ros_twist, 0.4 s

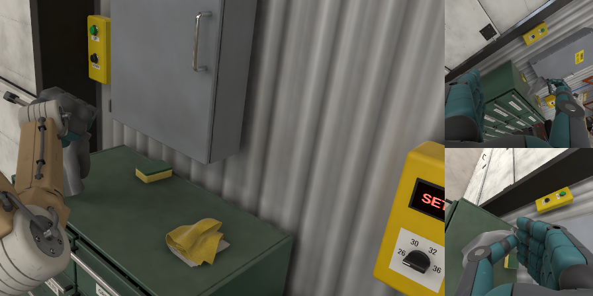R 570 -367 224, 94 9 -34, 34 -42 84, 0, tips 0 -16 178, 43 6 182, 14 6 182, -14 6 182, -43 5 182. L 646 132 100, 42 -91 -3, -44 -23 87, 156, tips 0 96 180, 43 -93 184, 14 -93 184, -14 -93 184, -43 -93 184. Camera -474 -667 634, 91 -8 -40, -4 -99 9

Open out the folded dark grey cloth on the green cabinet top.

right_twist: {linear: {x: 0.051, y: -0.020, z: 0.027}, angular: {x: 0.23, y: 0.19, z: 0.00}}
right_gripper: {position: 0.000}
right_thumb: {thumb_x: 0.000, thumb_y: 0.000, thumb_z: 0.000}
right_index: {index_x: 0.000, index_y: 0.000, index_z: 0.000}
right_middle: {middle_x: 0.000, middle_y: 0.000, middle_z: 0.000}
right_ring: {ring_x: 0.000, ring_y: 0.000, ring_z: 0.000}
right_little: {little_x: 0.000, little_y: 0.000, little_z: 0.000}
left_twist: {linear: {x: -0.002, y: 0.001, z: 0.001}, angular: {x: 0.00, y: 0.00, z: 0.00}}
left_gripper: {position: 0.156}
left_thumb: {thumb_x: 0.000, thumb_y: 0.000, thumb_z: 0.000}
left_index: {index_x: 0.000, index_y: 0.000, index_z: 0.000}
left_middle: {middle_x: 0.000, middle_y: 0.000, middle_z: 0.000}
left_ring: {ring_x: 0.000, ring_y: 0.000, ring_z: 0.000}
left_little: {little_x: 0.000, little_y: 0.000, little_z: 0.000}
